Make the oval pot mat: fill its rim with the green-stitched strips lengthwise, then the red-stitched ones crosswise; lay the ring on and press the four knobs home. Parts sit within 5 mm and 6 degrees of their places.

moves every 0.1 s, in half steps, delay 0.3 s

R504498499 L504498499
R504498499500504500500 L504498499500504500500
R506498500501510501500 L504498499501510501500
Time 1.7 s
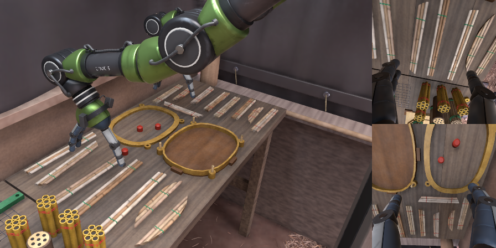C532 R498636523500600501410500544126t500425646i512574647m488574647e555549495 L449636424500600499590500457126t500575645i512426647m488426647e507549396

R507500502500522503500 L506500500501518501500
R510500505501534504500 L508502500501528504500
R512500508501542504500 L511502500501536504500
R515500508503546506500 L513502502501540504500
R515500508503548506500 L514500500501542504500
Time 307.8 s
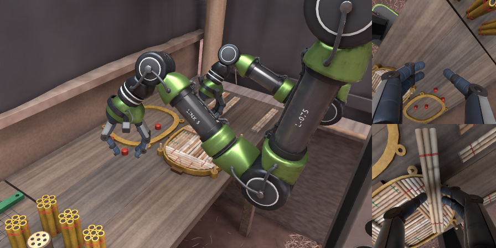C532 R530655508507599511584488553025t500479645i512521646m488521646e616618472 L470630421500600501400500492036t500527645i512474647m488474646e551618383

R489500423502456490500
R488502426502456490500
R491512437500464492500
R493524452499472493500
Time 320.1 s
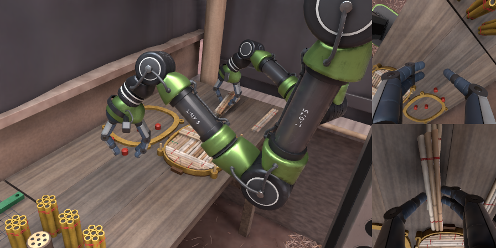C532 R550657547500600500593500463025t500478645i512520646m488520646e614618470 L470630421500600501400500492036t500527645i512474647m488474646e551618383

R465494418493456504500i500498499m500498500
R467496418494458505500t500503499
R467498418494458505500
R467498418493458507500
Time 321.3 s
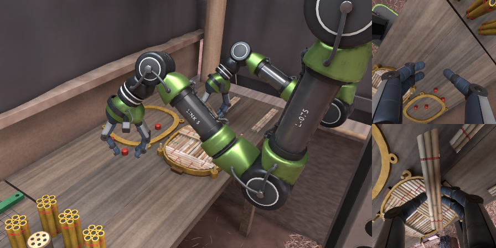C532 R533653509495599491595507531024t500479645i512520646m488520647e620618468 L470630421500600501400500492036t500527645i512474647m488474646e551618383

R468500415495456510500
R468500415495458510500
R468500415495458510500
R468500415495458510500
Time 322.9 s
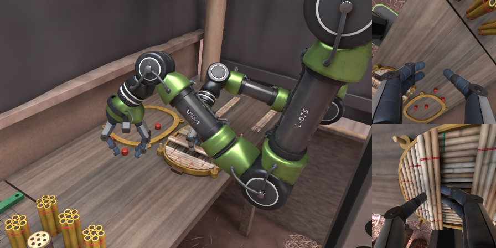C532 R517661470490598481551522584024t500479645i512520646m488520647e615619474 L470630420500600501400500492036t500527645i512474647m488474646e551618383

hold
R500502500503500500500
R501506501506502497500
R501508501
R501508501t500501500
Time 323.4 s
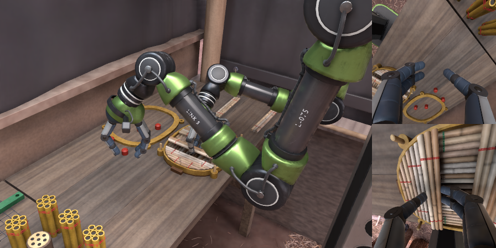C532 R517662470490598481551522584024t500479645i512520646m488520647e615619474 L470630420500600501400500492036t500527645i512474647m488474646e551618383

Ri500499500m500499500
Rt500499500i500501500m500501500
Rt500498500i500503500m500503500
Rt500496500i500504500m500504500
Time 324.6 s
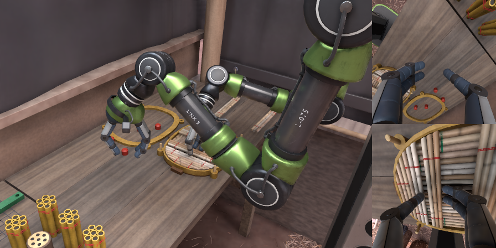C532 R516663470491598483552519584035t500473645i512525646m488525647e615619474 L470630420500600501400500492036t500527645i512474647m488474646e551618383

R495498488
R495498488
R497498491499500501500
R497498494
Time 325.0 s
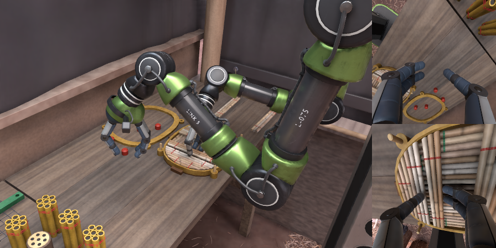C532 R516663469491598483551519584036t500473645i512525646m488526647e614619474 L470630420500600501400500492036t500527645i512474647m488474646e551618383

hold
hold
hold
Ri500501500
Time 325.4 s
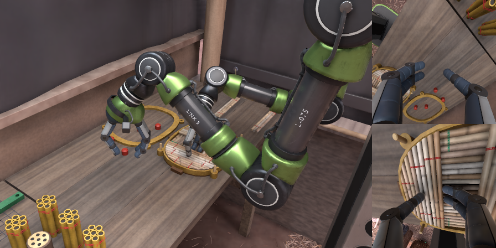C532 R515663468490598482551520583036t500473645i512525646m488527647e614619474 L470630420500600501400500492036t500527645i512474647m488474646e551618383

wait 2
R506490503
R510480507500502500500
R514478517499506499500m500499500
R516480532500514497500
R524482552500526494500
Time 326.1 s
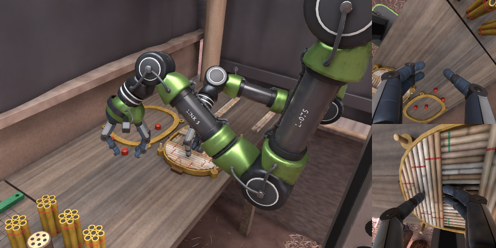C532 R515662469490598482551520583036t500473645i512526646m488527647e614619474 L470630420500600501400500492036t500527645i512474647m488474646e551618383

R530480570500536492500
R537478583502544490500
R539478589502546490500
R541482591503548489500
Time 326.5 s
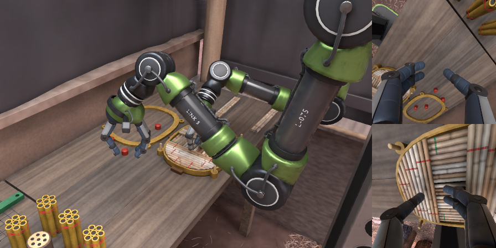C532 R518659475491598483561519577036t500473645i512526646m488526647e617618473 L470630420500600501400500492036t500527645i512474647m488474646e551618383

R542488592503548489500
R542496592505548487500
R542500592506546489500
R541500588507546490500
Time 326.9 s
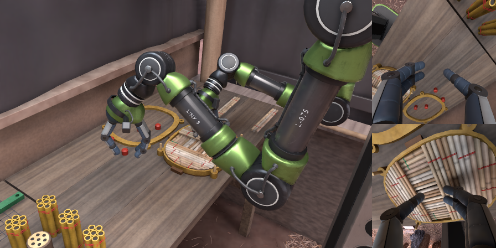C532 R524656489492599486579515559036t500473645i512526646m488526647e620618471 L470630420500600501400500492036t500527645i512474647m488474646e551618383

R539500586507548490500
R541500588507548490500
R541500591507548490500
R544500591509548492500
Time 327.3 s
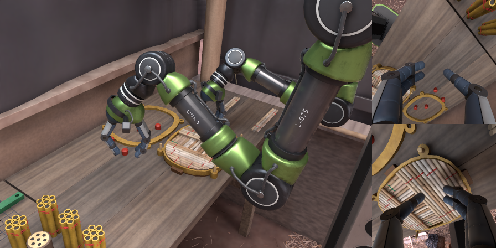C532 R530656504495599490592509538036t500473645i512526646m488526647e621618469 L470630421500600501400500492036t500527645i512474647m488474646e551618383

R545500592509548492500
R545502589509548492500
R545504589507548493500
R544506591507548496500
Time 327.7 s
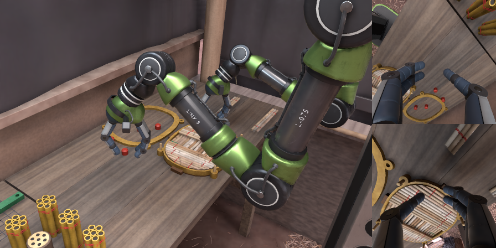C532 R537656518497600494599503513036t500473645i512526646m488526647e620618467 L470630421500600501400500492036t500527645i512474647m488474646e551618383

R542510592506548497500
R543512593504548499500
R543516593503548497500
R543516593501548499500
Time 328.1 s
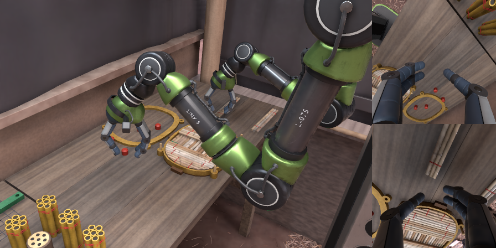C532 R543657532499600498599501487036t500473645i512526646m488526647e618618467 L470630421500600501400500492036t500527645i512474647m488474646e551618383

R544518591501548499500
R541518585501544499500
R536520576501540499500
R525526553501528499500
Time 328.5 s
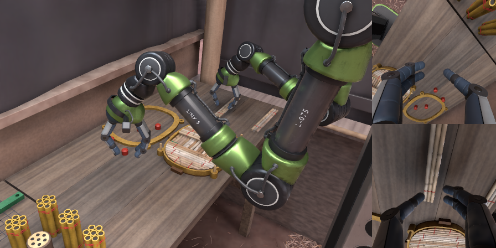C532 R550660547499600498593500462036t500473645i512526646m488526647e614618470 L470630421500600501400500492036t500527645i512474647m488474646e551618383

R516528532
R508522512
hold
hold
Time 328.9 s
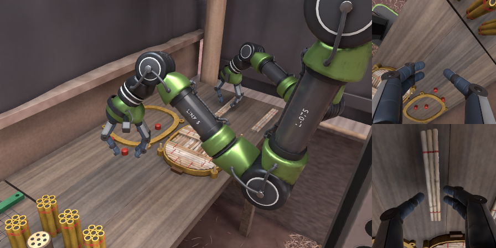C532 R554664557500600498584500446036t500473645i512526646m488526647e612619473 L470630421500600501400500492036t500527645i512474647m488474646e551618383

hold
R501500499
hold
hold
R499506499
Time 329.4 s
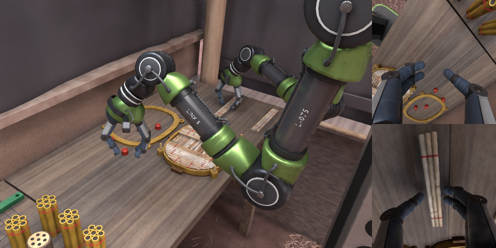C532 R555665557500600499584500446036t500473645i512526646m488526647e612619473 L470630421500600501400500492036t500527645i512474647m488474646e551618383

R499510499
R499512499
R500510497
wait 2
R501500499
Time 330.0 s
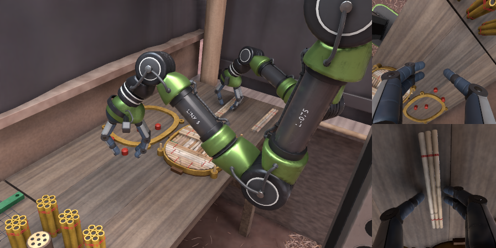C532 R554667557500600499584500446036t500473645i512526646m488526647e612619473 L470630421500600501400500492036t500527645i512474647m488474646e551618383

Rt500504500i500496500m500496500
Rt500505500i500495500m500495500
Rm500495500
Rt500501500i500499500m500499500
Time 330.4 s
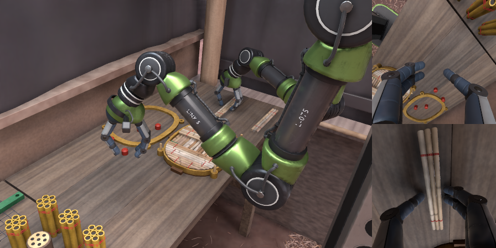C532 R554668557500600499584500446035t500473645i512525646m488525647e612619473 L470630421500600501400500492036t500527645i512474647m488474646e551618383

R501500499t500502499i500499499m500498499
hold
Ri500498500
Rt500502500m500498500
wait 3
R501498499
R501496499
R502492493
R505486485
R507482472
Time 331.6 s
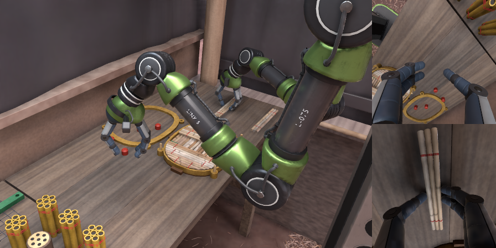C532 R554668557500600499584500446027t500477645i512521647m488521647e612619473 L470630421500600501400500492036t500527645i512474647m488474646e551618383

R507482461
R509484448501498501500
R509490437
R509494431
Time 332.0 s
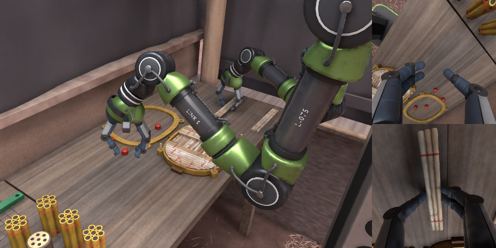C532 R555665554500600499584500446027t500478645i512521647m488521647e613618471 L470630421500600501400500492036t500527645i512474647m488474646e551618383

R510496428500498500500
R509496434
R509496439
R506496451
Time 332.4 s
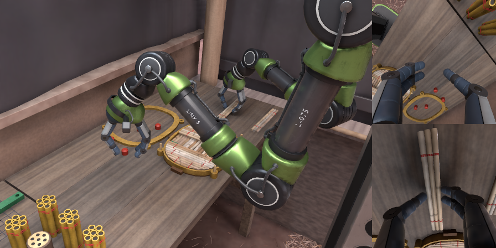C532 R556664544499600500584500447027t500478645i512521647m488521647e619618463 L470630421500600501400500492036t500527645i512474647m488474646e551618383

R506498462499498501500
R505504476494500503500
R505510490491500505500
R503516497
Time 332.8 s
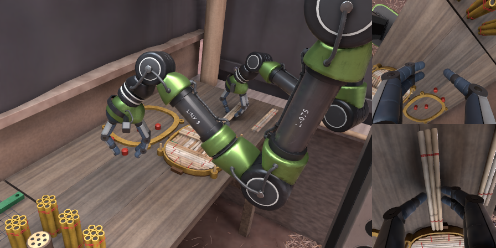C532 R557664536500600500585500447027t500478645i512521647m488521647e624616458 L470630421500600501400500492036t500527645i512474647m488474646e551618383

R501518501
hold
hold
R501504499
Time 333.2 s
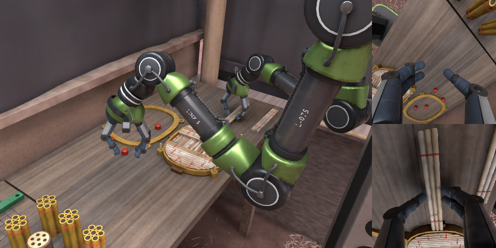C532 R557666535497600496585500447027t500478645i512521647m488521647e624616457 L470630421500600501400500492036t500527645i512474647m488474646e551618383

hold
hold
hold
R501502499
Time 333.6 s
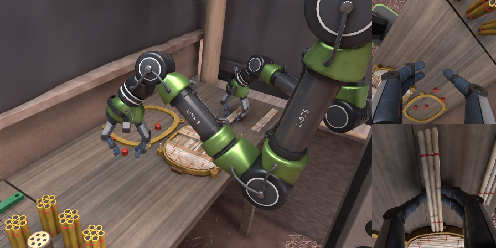C532 R557667535497600496585500447027t500478645i512521647m488521647e623616457 L470630420500600501400500492036t500527645i512474647m488474646e551618383

R501504499
hold
hold
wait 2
R500490500
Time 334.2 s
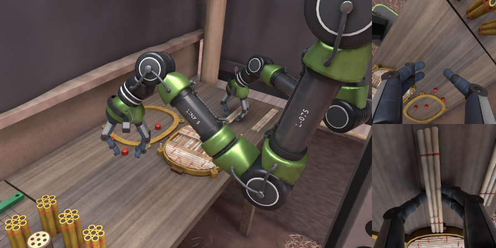C532 R557667535497600496585500447027t500478645i512521647m488521647e624616457 L470630421500600501400500492036t500527645i512474647m488474646e551618383

R500476497500498500500
R497460494500494500500
R493448487500490500500
R483444473501478501500
R473446459500468503500
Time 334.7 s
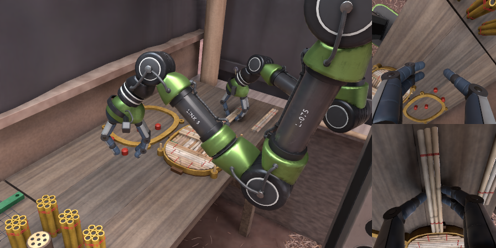C532 R557665534497600496585500448027t500477645i512522647m488521647e624616457 L470630421500600501400500492036t500527645i512474647m488474646e551618383

R468452448500460503500
R464462441498456504500
R462474439498454504500
R462486439497454506500
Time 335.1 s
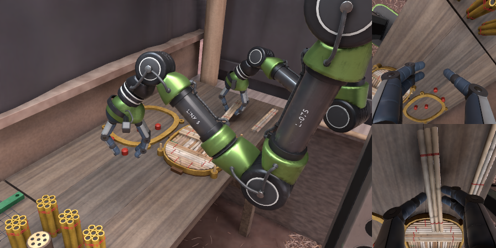C532 R554657529497600496592501460027t500477645i512522647m488521647e624616458 L470630421500600501400500492036t500527645i512474647m488474646e551618383

R464492441497454506500
R464496441497454506500
R467498441497454506500
R468500439496454507500
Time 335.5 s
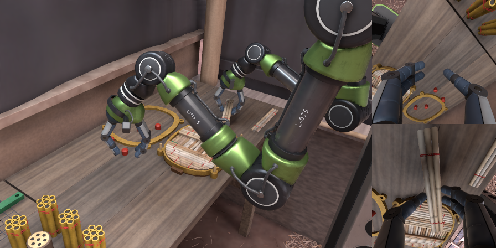C532 R548654520496600494599503484027t500477645i512522647m488521647e626616459 L470630421500600501400500492036t500527645i512474647m488474646e551618383

R467500441497454508500
R465500439497454508500
R464498441497454508500
R464498441497454508500
